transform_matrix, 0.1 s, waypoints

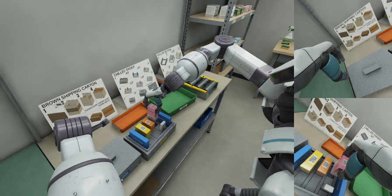R 688 11 1038, -2 0 -100, 100 -1 -2, 52, tips 21 21 153, 30 94 154, 6 94 154. L 708 500 1124, 0 0 -100, -100 5 0, 48, tips 21 -24 153, 30 -92 155, 6 -92 155. Base. Camera 271 635 1671, 48 -65 -59, -80 -60 1
right matrix: 0.007 1.000 -0.023 0.688 1.000 -0.008 -0.004 0.011 -0.005 -0.023 -1.000 1.038; gripper: 0.052; thumb: 0.021 0.021 0.153; index: 0.030 0.094 0.154; middle: 0.006 0.094 0.154
left matrix: -0.053 -0.999 -0.004 0.708 -0.999 0.053 0.002 0.500 -0.002 0.004 -1.000 1.124; gripper: 0.048; thumb: 0.021 -0.024 0.153; index: 0.030 -0.092 0.155; middle: 0.006 -0.092 0.155
base: 0.000 0.000 0.000

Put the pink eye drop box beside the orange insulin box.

right matrix: 0.010 1.000 -0.015 0.688 1.000 -0.010 -0.004 0.011 -0.004 -0.015 -1.000 1.001; gripper: 0.038; thumb: 0.024 0.059 0.143; index: 0.030 0.069 0.148; middle: 0.006 0.079 0.150
left matrix: -0.053 -0.999 -0.004 0.708 -0.999 0.053 0.002 0.499 -0.002 0.004 -1.000 1.125; index: 0.029 -0.092 0.155; middle: 0.006 -0.092 0.154
